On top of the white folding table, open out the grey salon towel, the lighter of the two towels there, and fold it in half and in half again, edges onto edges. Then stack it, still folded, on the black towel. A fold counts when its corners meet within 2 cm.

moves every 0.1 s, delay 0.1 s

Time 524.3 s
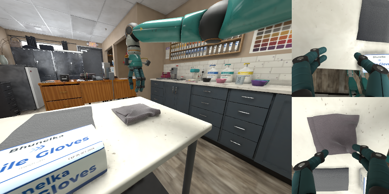C514 R491516368500600500554500416060t500461645i512537647m488538647e554466329 L388488268483595525582500557070t500544646i512458647m488457647e383466188 E466514

hold
R500500500
R500499500 L500502500
R500498500e501501502 L500506501e498504501
Re502504505 L499510501499500499500e497509502
R500500500e503507507 L499513500e495513503
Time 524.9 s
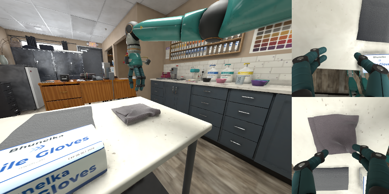C514 R491515368500600500554500416060t500461645i512537647m488538647e554465329 L388489268483595525582500557070t500544646i512458647m488457647e382466188 E466514

Re503508507 L500512500e495514503
R500497500e502510508 L500514500e495517503
Re502511508 L500515500e494518503
Re501514508 L500518500e494521504
Re500515507 L500517500e495522504
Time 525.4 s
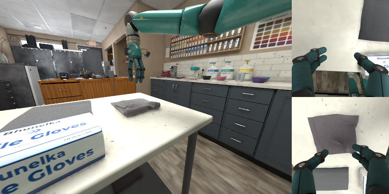C514 R483509370500600500554500416060t500461645i512537647m488538647e547464334 L380492269484596524582500557070t500544646i512458647m488457647e372469190 E466514

Re499514506 L500518500e495523504
Re497515505 L501519499e496524504
R500500500e497514504 L501519499e497522503
Re497511503 L500518500e497518501
Re496513503 L500520500e497520502
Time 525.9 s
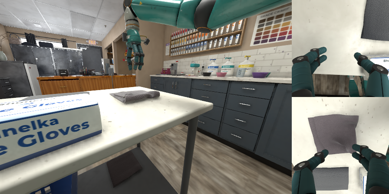C514 R482495369500600500554500416060t500461645i512537647m488538647e545460337 L379489269483596524582500557070t500544646i512458647m488457647e368468192 E466514

R500501500e495514503 L500518500e497522503
Re495513502 L500514500e497520503
Re495511502 L500513500500500501500e498517503
Re496509501 L500512500e498515501
R499501500 L500510500e499510501
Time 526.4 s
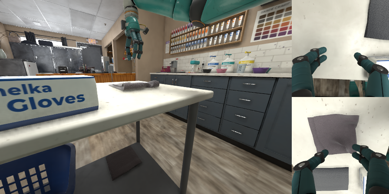C514 R484480367500600500554500416060t500461645i512537647m488538647e545451336 L381483266483596524582500557070t500544646i512458647m488457647e369464191 E466514

L500508499e499509500
L500503500501500500500e500505501
hold
hold
hold
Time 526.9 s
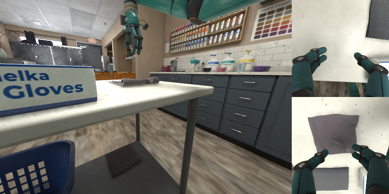C514 R482477371500600500555500416060t500461645i512537647m488538647e543450341 L381482269482595525582500558070t500544646i512458647m488457647e369464194 E466514

R497510506t500501500i500499500m500499500
R493520512500499500500e496502500
R489529518500498500500e493500499
R488533522e487504500
R487536523501499501500e485512501
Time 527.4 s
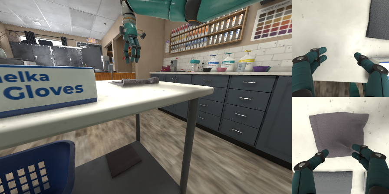C514 R479487377500600500556500417059t500461645i512537647m488537647e541450341 L381483269482595525582500558070t500544646i512458647m488457647e369464194 E466514

R487535522
R490531518501499501500
R493525513
R495519509
R496514506
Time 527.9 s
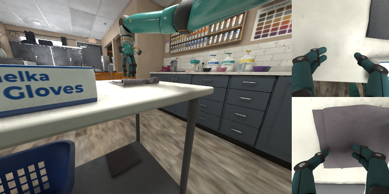C514 R473503386499600501557501418058t500461645i512537647m488537647e532457341 L381483269482595525582500558070t500544646i512458647m488457647e369464194 E466514

R498507503
hold
hold
R500501500
R500503500
R500505500
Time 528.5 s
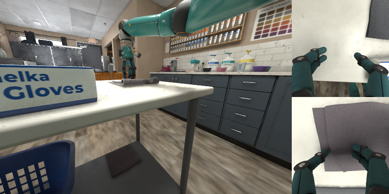C514 R472505388499600501557502418058t500461645i512537647m488537647e530459341 L381483269482595525582500558070t500544646i512458647m488457647e369464194 E466514

R500505500500500499500
R500505500
R500506500
R500507500
R500499500i500501500
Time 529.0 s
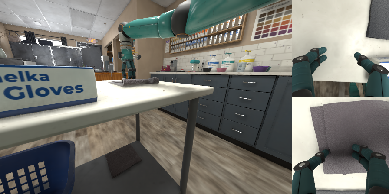C514 R473508388500600501557501418058t500461645i512536647m488537646e530460341 L381483269482595525582500558070t500544646i512458647m488457647e369464194 E466514

hold
hold
hold
hold
hold
Rt500505500i500495500m500495500
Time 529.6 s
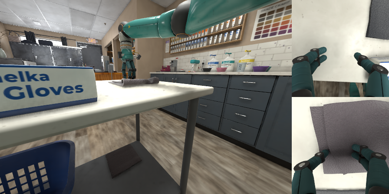C514 R473507388500600501557501418058t500461645i512537646m488537646e530460341 L381483269482595525582500558070t500544646i512458647m488457647e369464194 E466514

R501500499
R502500498t500505500
R502501497t500505500i500495500m500495500
R501501497t500505500i500495500m500495500
R501501498t500505500i500495500m500495500
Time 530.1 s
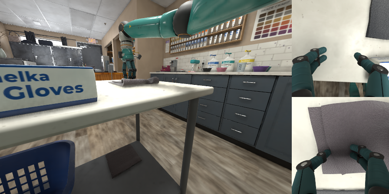C514 R473507387500600501557501418047t500467645i512531647m488531646e532460341 L381483269482595525582500558070t500544646i512458647m488457647e369464194 E466514

R502501498t500505500i500495500m500495500
R502501498t500505500i500495500m500495500
R502501498499500500500t500505500i500495500m500495500
R502501498t500505500i500495500m500496500
R501501498t500505500i500495500m500496500
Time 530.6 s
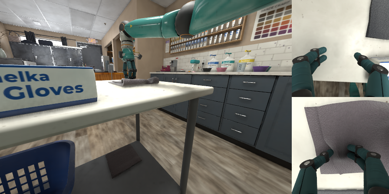C514 R474507385500600500557501418033t500475645i512525646m488525646e534460341 L381483269482595525582500558070t500544646i512458647m488457647e369464194 E466514

R501501497t500505500i500495500m500496500
R502501497t500505500i500495500m500496500
R502501498t500505500i500495500m500496500
R502501498t500505500i500495500m500496500
R502501498t500505500i500495500m500496500
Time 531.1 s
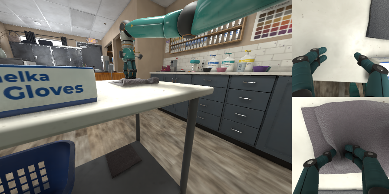C514 R475508384500600500557500418019t500482645i512518646m488519646e536460342 L381483269482595525582500558070t500544646i512458647m488457647e369464194 E466514

R502501498t500505500i500495500m500496501
R502501498t500505500i500495500m500497501
R501501498t500505500i500495500m500496500
Rt500505500i500495500m500495500
Rt500506500i500495500
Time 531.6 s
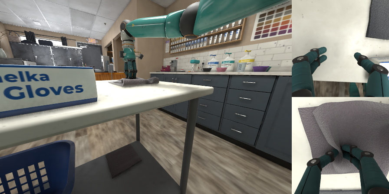C514 R476508383500600500557500418008t500488646i512512647m488513646e538460342 L381483269482595525582500558070t500544646i512458647m488457647e369464194 E466514

R500501500t500506499i500494499m500495500
Rt500502499i500493499m500494500
R500498500i500493499
R501492499m500493499
R501486498i500493500m500492499
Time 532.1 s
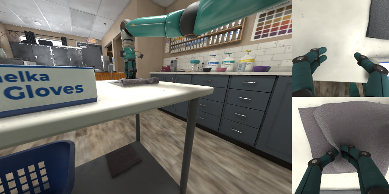C514 R476507382500600500557500418004t500487647i512508647m488509648e538460342 L381483269482595525582500558070t500544646i512458647m488457647e369464194 E466514

R502479496i500493499m500493499
R504474494m500493499
R505473492t500510496i500494497m500494497
R506477492t500517493i500489495m500490495
R506481493t500523489i500485492m500486492
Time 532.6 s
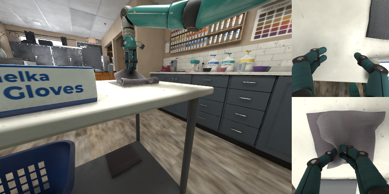C514 R478495379500600500557501418003t500485647i512505648m488505648e540455341 L381483269482595525582500558070t500544646i512458647m488457647e369464194 E466514

R504485494t500522490m500486493
R502489495
R502493497
R501497499
hold
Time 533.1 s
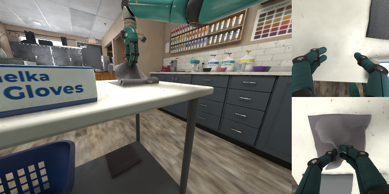C514 R480488377500600500557501418001t500487647i512505647m488505647e542451341 L381483269482595525582500558070t500544646i512458647m488457647e369464194 E466514

hold
hold
hold
hold
hold
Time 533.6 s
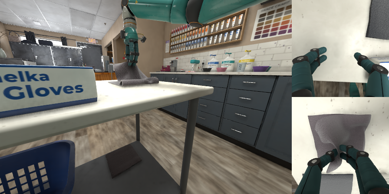C514 R480488377500600500557500418001t500487647i512505647m488505647e542451341 L381483269482595525582500558070t500544646i512458647m488457647e369464194 E466514

hold
hold
hold
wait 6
R505494494e507492499
R509488487e516486497
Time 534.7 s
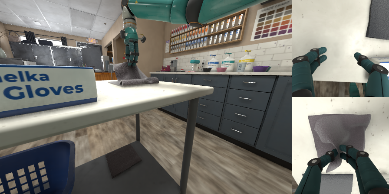C514 R480488376500600500557500418000t500487647i512505647m488505647e542451341 L381483269482595525582500558070t500544646i512458647m488457647e369464194 E466514

R513482481
R516479477e522486496
R518481475e525485494
R518484473e524487494
R519488472
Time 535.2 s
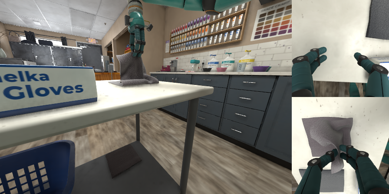C514 R489479365500600500557501418000t500487647i512505647m488505647e553444339 L381483269482595525582500558070t500544646i512458647m488457647e369464194 E466514

R520491471
R520494471
R520497471
R520502471
R519507472
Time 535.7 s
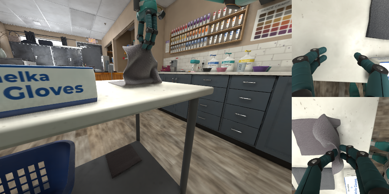C514 R500476349500600500557500418000t500487647i512505647m488505647e567441335 L381483269483595525582500558070t500544646i512458647m488457647e369464194 E466514

R519512473
R519514473500500500500
R517517475502500501500
R516521477504500502500
R513520482504500503500
